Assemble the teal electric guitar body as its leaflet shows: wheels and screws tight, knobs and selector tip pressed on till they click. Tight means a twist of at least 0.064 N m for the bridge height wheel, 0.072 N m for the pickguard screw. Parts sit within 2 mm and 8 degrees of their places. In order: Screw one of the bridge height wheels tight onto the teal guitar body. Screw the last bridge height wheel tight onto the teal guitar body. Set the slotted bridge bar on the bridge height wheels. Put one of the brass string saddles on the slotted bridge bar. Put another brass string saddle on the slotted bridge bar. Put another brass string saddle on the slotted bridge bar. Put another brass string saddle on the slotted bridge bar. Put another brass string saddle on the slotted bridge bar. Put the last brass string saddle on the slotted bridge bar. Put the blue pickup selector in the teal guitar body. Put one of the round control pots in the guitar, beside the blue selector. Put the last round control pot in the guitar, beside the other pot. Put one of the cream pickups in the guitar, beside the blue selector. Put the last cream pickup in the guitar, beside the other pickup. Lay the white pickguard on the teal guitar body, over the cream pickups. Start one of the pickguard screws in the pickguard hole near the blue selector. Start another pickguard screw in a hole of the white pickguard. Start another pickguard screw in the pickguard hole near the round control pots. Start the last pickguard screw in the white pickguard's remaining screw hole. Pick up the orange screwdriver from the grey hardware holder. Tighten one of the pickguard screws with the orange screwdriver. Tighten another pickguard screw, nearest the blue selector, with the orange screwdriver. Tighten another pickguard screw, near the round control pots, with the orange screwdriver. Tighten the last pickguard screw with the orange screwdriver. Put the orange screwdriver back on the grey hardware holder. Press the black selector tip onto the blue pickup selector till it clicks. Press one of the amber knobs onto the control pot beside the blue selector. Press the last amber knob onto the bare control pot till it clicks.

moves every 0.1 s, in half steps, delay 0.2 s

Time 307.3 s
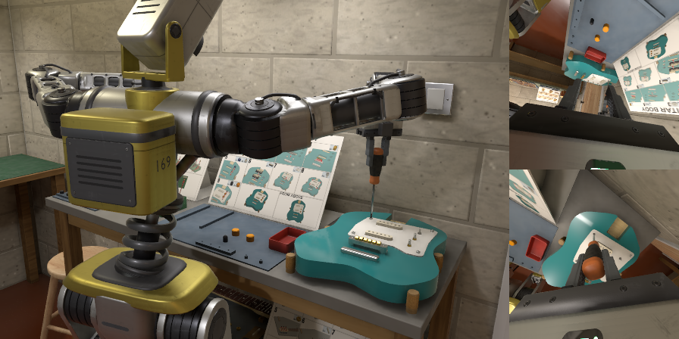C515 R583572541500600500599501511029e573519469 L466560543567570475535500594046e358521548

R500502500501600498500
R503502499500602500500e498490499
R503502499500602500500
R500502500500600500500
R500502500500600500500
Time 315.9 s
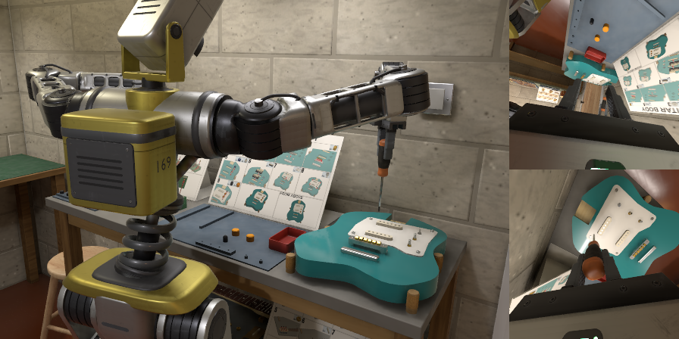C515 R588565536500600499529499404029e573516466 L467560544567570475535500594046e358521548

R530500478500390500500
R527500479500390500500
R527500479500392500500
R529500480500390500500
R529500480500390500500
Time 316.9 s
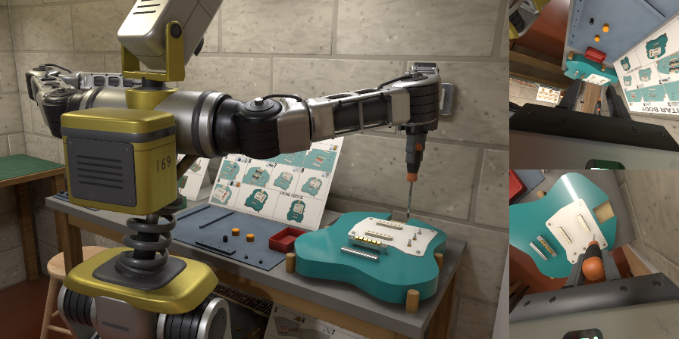C515 R604565525500600500570500571029e575519459 L467560543567570475535500594046e358521548

R527500479500390500500
R526502481500394500500
R523516484498416499500
R516526490498444499500
R507518494500472500500
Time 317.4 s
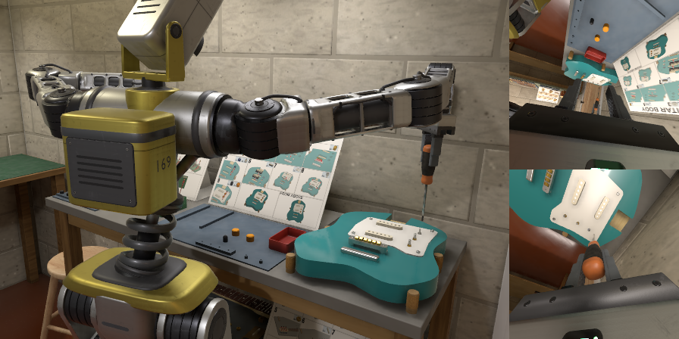C515 R611565519500600500475500597029e576520457 L466560543567570475535500594046e358521548

R501506498500490500500
hold
R500498500
hold
hold
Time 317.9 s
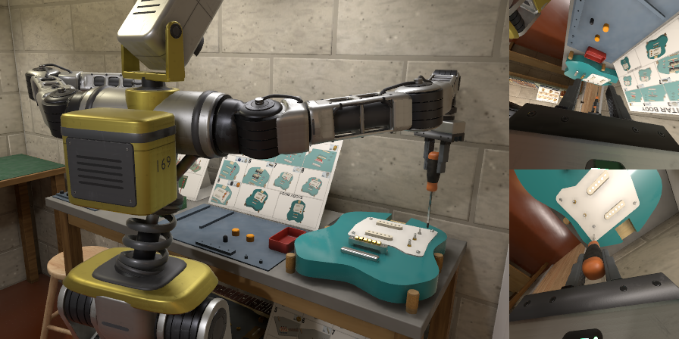C515 R613569518500600499450501587029e576522457 L466560543567570475535500594046e358521548

hold
R512502503
R522506505
R519508506
R512510503
R504510500
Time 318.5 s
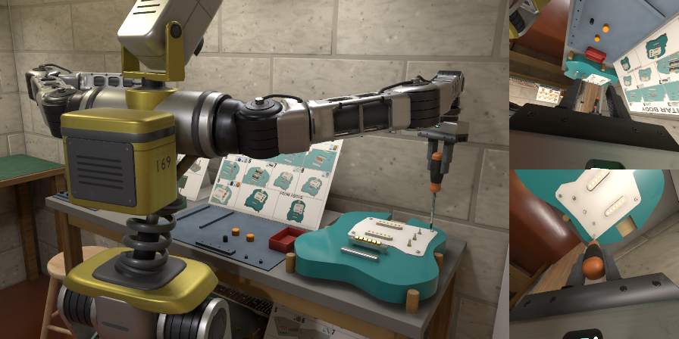C515 R616570518500600499451500587029e576522459 L467560544567570475535500594046e358521548

R500510500502508501500
R500506500500546500500
R500506500500586500500e501494503
R500506500500604500500
R500504500500608500500
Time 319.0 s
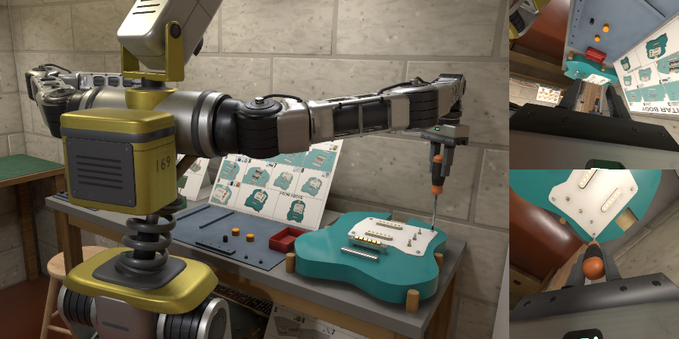C515 R617572519500600500472500596029e576523460 L466560543567570475535500594046e358521548

R502504501500608500500
R502504501500608500500
R502504501500610500500
R502504501500610500500
R502504501500608500500e499496502
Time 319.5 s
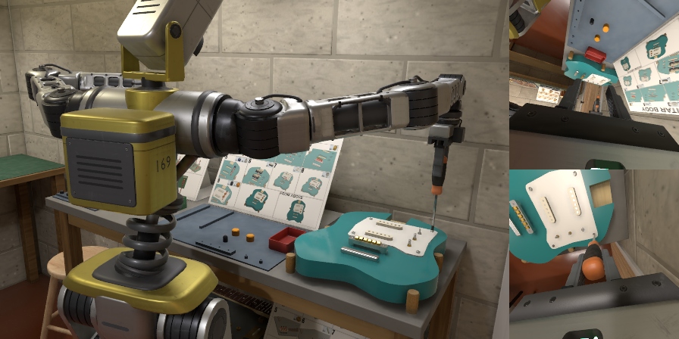C515 R618572519500600500567500574029e575522460 L466560543567570475535500594046e358521548

R502504501500608500500
R502504501500608500500
R502504501500608500500
R503504499500610500500
R503504499500610500500
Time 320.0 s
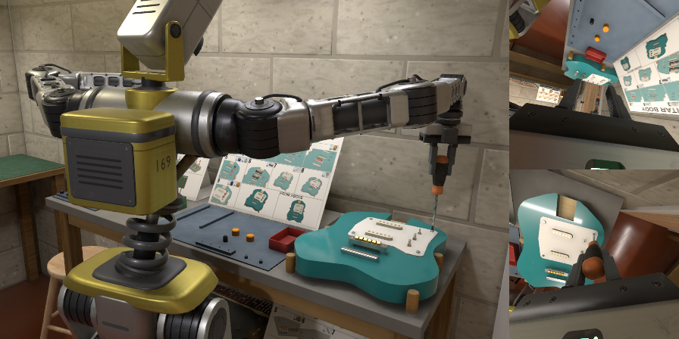C515 R618572519500600500598500482029e575521461 L466560543567570475535500594046e358521548

R501504498500608500500e499492497
R501504498498608499500
R501504498498610499500
R501504498498610499500
R501504498500608500500
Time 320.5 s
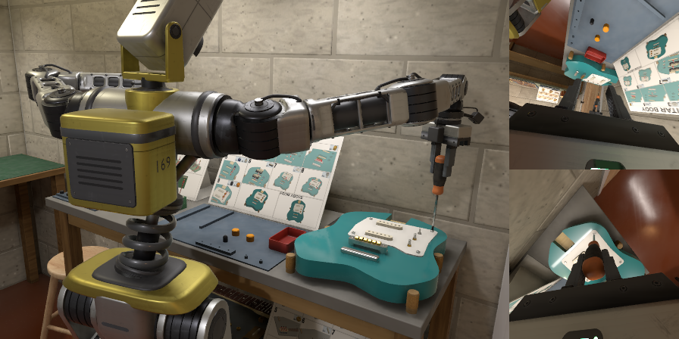C515 R618572519500600500535500406029e575520461 L466560543567570475535500594046e358521548

R501504498500608500500
R499504497498608499500
R498504499498608499500
R499504497500610500500
R501504498500610500500
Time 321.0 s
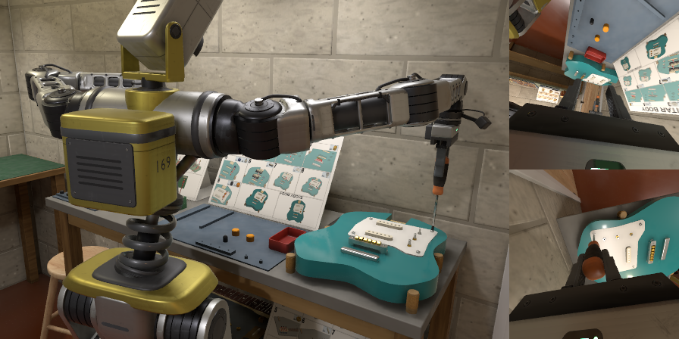C515 R618572518500600500438500421029e575520460 L466560543567570475535500594046e358521548

R500504500500608500500e500494500
R500504500498600499500
R500504500498564499500
hold
hold
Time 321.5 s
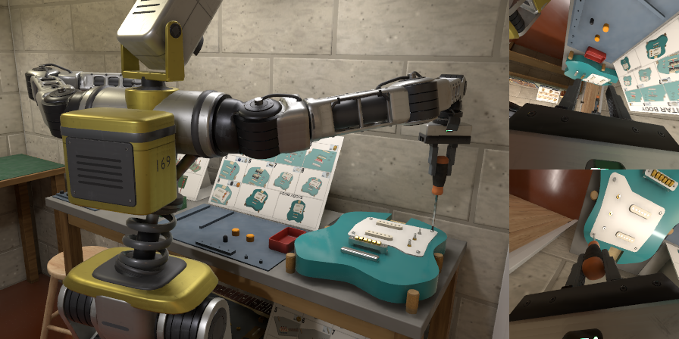C515 R618572518500600500400500506029e575520460 L466560543567570475535500594046e358521548

R501504498500500500500
hold
hold
R500498500500482500500
R500492500500462500500
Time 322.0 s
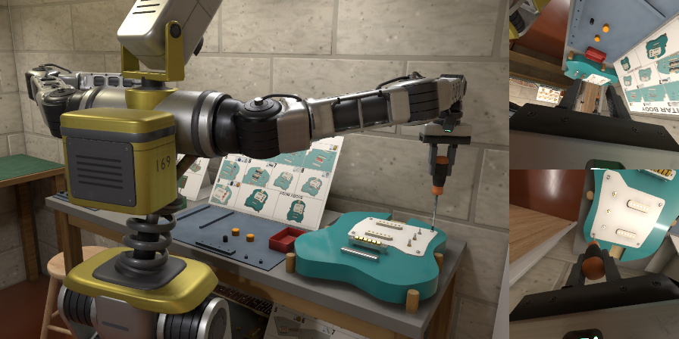C515 R618572518500600500401500511029e575520460 L466560543567570475535500594046e358521548

R503492499500434500500
R503494499498410499500
R502500501498400499500
R502500501500398500500
R500500500500396500500
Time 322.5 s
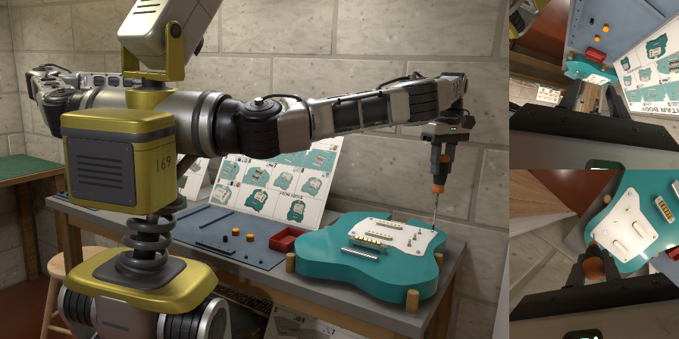C515 R618571518500600500410500456029e575520460 L466560543567570475535500594046e358521548

R500498500500396500500
R499500502500396500500e499496502
R501500503500398500500
R501498503500398500500
R499498502500396500500
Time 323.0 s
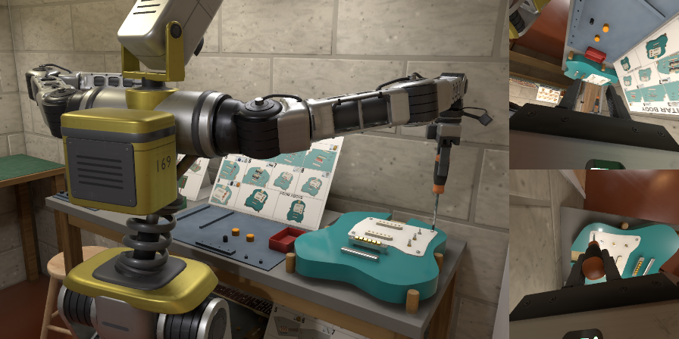C515 R618571518500600500487500401029e575520461 L467560543567570475535500594046e358521548

R499500502500396500500
R500500500500396500500
R500500500500396500500
R500500500500396500500
R499500502500398500500
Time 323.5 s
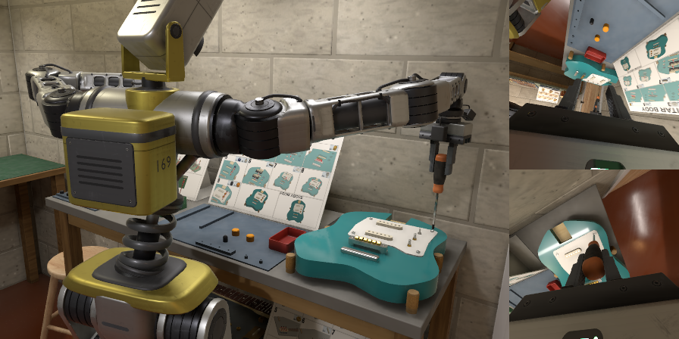C515 R618571519500600500575500434029e575521461 L467560544567570475535500594046e358521548

R497500501500398500500e501492503
R497500501499396502500
R497498501500396500500
R498500499500396500500
R499500497500396500500
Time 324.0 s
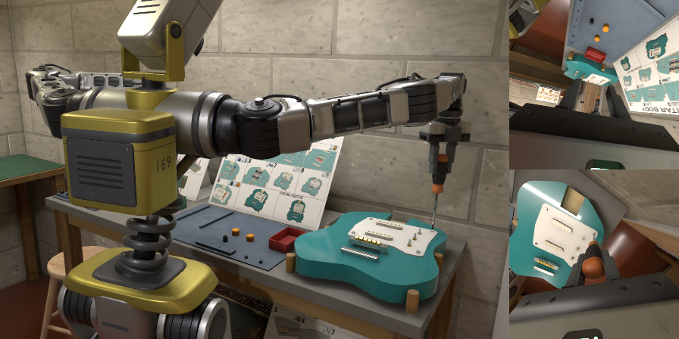C515 R618571519500600500597500525029e575520461 L466560543567570475535500594046e358521548

R501500498500398500500
R500498500500398500500
R498498499500396500500
R498500499500400500500
R501506498500424500500
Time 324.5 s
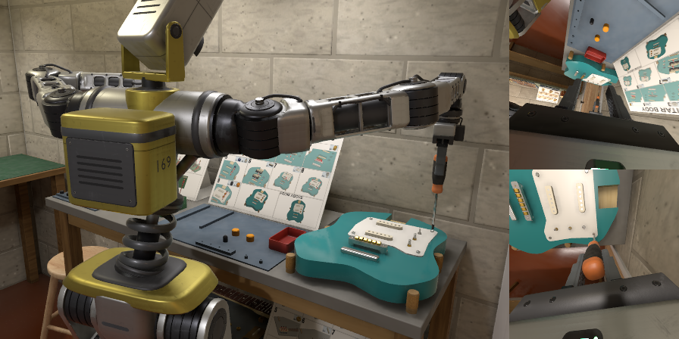C515 R618571519500600500533500594029e575521460 L467560543567570475535500594046e358521548

R501510498500460500500
R500506500500520500500
R499504502500572500500
R501504503499596502500e498494505
R501502503500602500500
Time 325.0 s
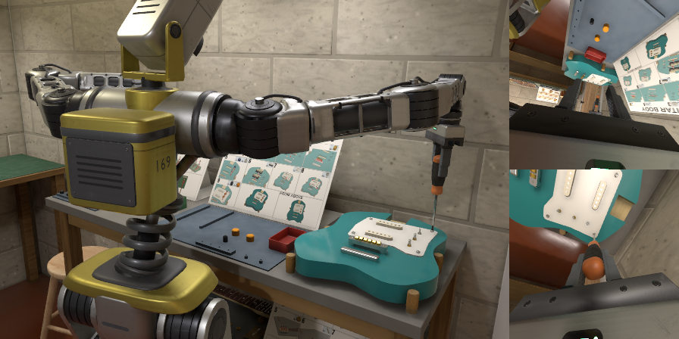C515 R617572519500600500505500600029e576522460 L466560543567570475535500594046e358521548

R502502501500604500500
R502502501500602500500
R502502501500600500500
R500502500500600500500
R502502501500602500500
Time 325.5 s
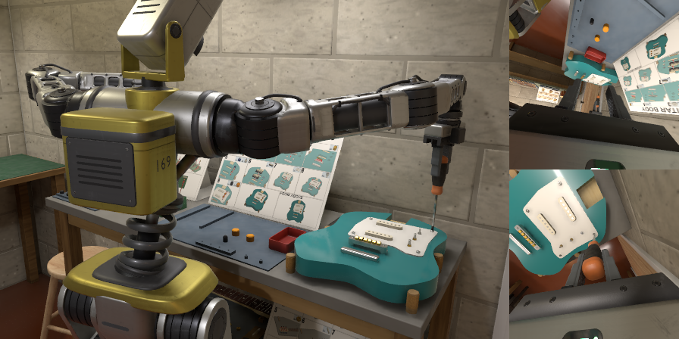C515 R618572519500600500584500554029e575522461 L466560543567570475535500594046e358521548

R502502501500602500500
R502502501500600500500e498494499
R501502498500600500500
R501502498500602500500
R501502498500602500500
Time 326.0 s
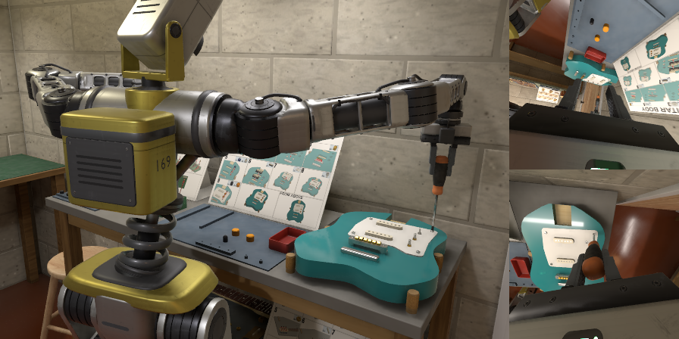C515 R618572519500600500593500462029e575521461 L466560543567570475535500594046e358521548

R501502498500602500500
R501502498500602500500
R501502498498600499500
R500502500498600499500e497492501
R500502500498602499500
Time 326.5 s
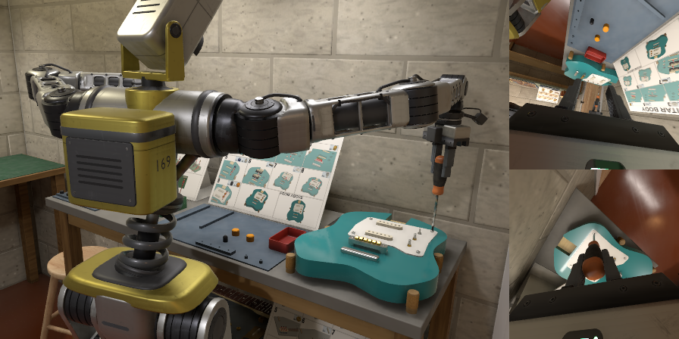C515 R618572518500600500522500402029e575521461 L466560543567570475535500594046e358521548

R501502498500602500500
R501502498500600500500
R501502498500600500500
R498502499498602499500
R498502499498602499500
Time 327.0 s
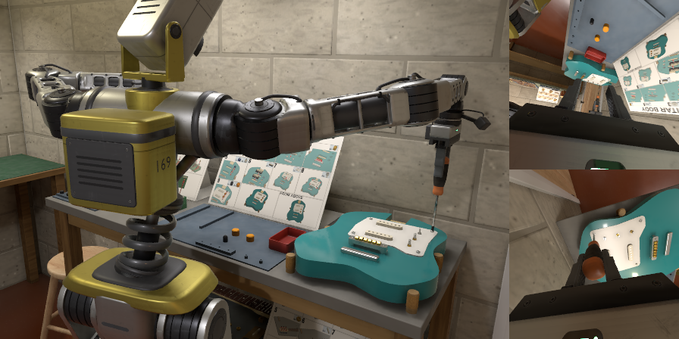C515 R618572518500600500433500426029e575520460 L466560543567570475535500594046e358521548

R500502500500602500500
R501502498500594500500
R500502500500558500500
R500502500500520500500
hold
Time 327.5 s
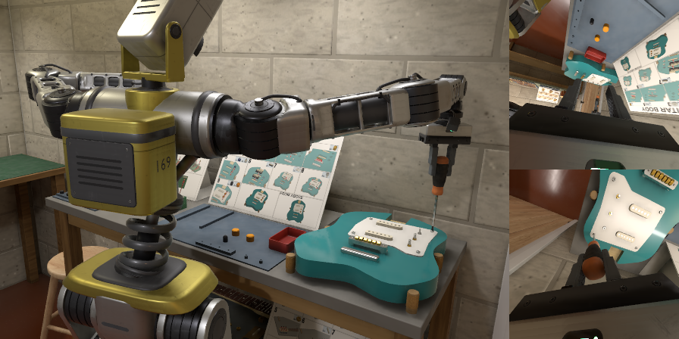C515 R618572518500600500400500506029e575520460 L466560543567570475535500594046e358521548

hold
R500498500500484500500
R501492498500464500500e499488502
R503492499500436500500e498490504
R502494501498410499500
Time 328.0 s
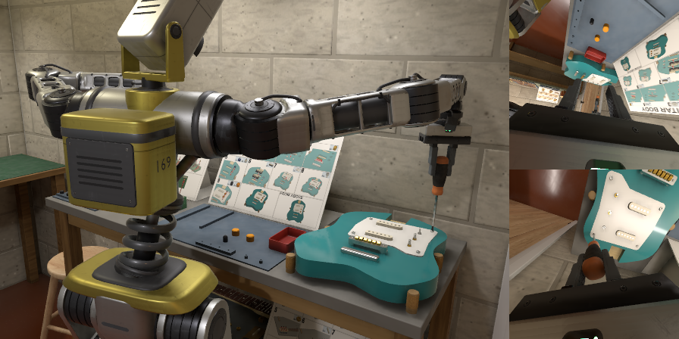C515 R618572518500600501400500502029e575520460 L467560544567570475535500594046e358521548

R499500502498398499500
R501500503500396500500
R502500501500398500500
R502498501500398500500
R500500500500396500500
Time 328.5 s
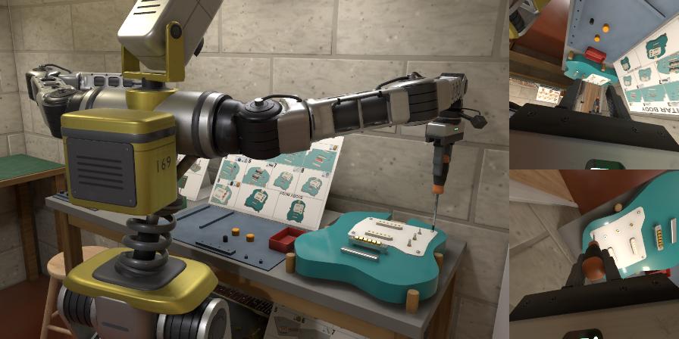C515 R618571518500600500434500425029e575520460 L467560543567570475535500594046e358521548

R499500502500396500500
R499498502500396500500
R501498503500396500500
R502500501500396500500e499496502
R500500500500398500500
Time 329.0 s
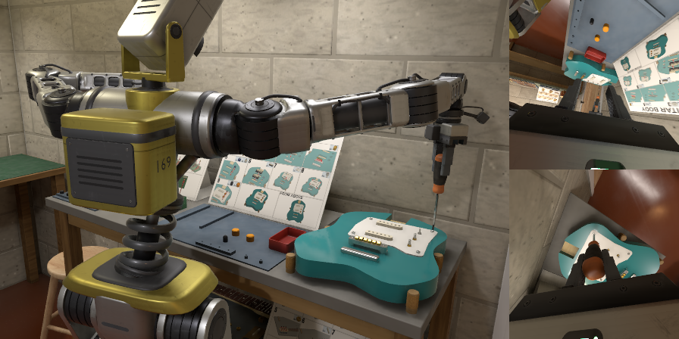C515 R618571519500600500526500403029e575521461 L467560543567570475535500594046e358521548

R497498501500398500500
R497500501500396500500
R499500502499396502500
R500500500499396502500
R499500502500396500500
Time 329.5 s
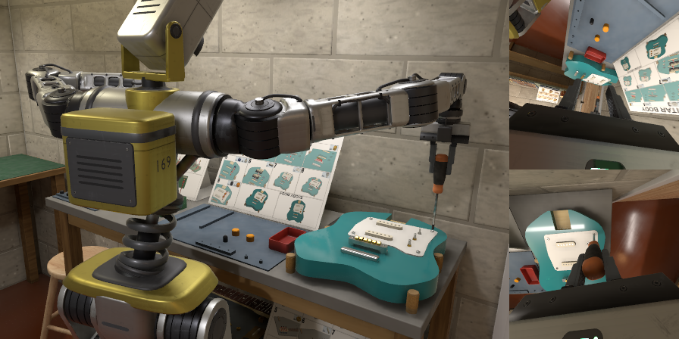C515 R618571519500600500595500467029e575521461 L466560543567570475535500594046e358521548

R498500499500398500500
R498500499500398500500
R498500499500396500500e500496496
R498498499500396500500
R498498499500396500500 L500500500
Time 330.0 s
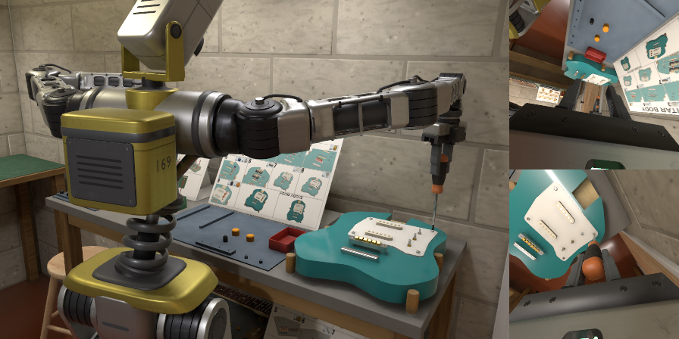C515 R618571519500600500580500560029e575522461 L467560543567570475535500594046e358521548

R498500499499396502500
R501500498499402502500
R500504500500426500500
R500510500500460500500
R500508500500520500500
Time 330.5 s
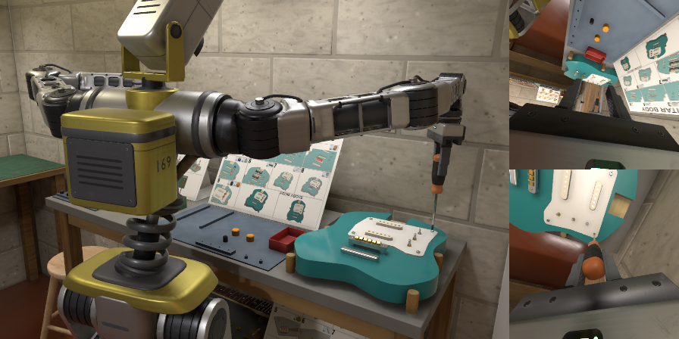C515 R617571519500600500499500600029e575522460 L467560544567570475535500594046e358521548

R500504500500576500500
R502502501500600500500e499496502
R502502501500606500500
R502502501500606500500
R502502501500604500500
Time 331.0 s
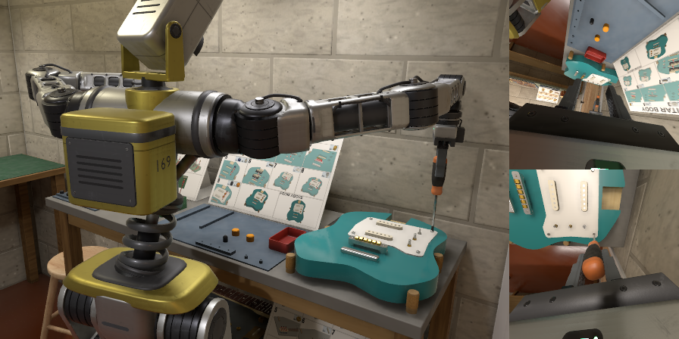C515 R618572519500600500543500590029e575522460 L466560543567570475535500594046e358521548

R502502501500604500500
R502502501500606500500e498496499
R500502500500606500500
R500502500500604500500
R502502501500604500500
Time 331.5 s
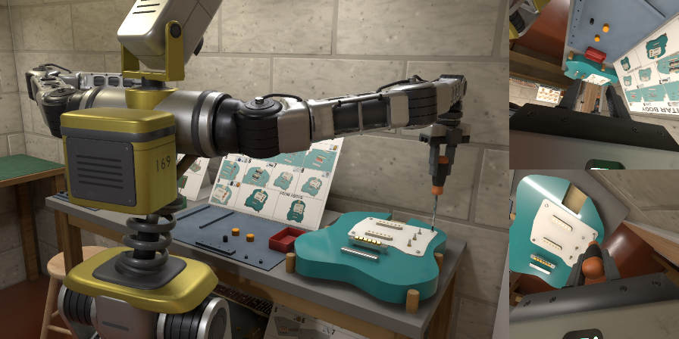C515 R618572519500600500599500512029e575522461 L466560543567570475535500594046e358521548

R503502499500606500500
R501502498500606500500
R501502498500604500500e499494497
R501502498500604500500
R500502500498606499500
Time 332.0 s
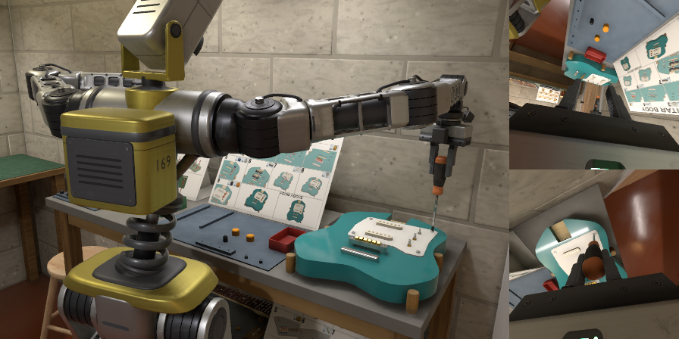C515 R618572519500600500564500424029e575522461 L466560543567570475535500594046e358521548

R500502500498606499500
R501502498500604500500
R501502498500604500500
R501502498500606500500
R498502499498606499500
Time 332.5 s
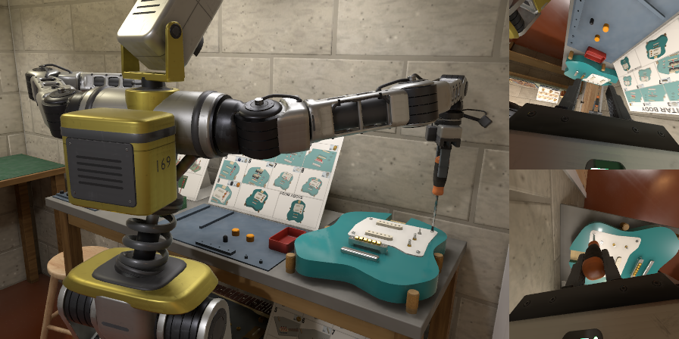C515 R618572518499600500471500404029e575521461 L466560543567570475535500594046e358521548

R498502499498598499500e497490497
R501502498500560500500
R501502498500522500500
hold
hold
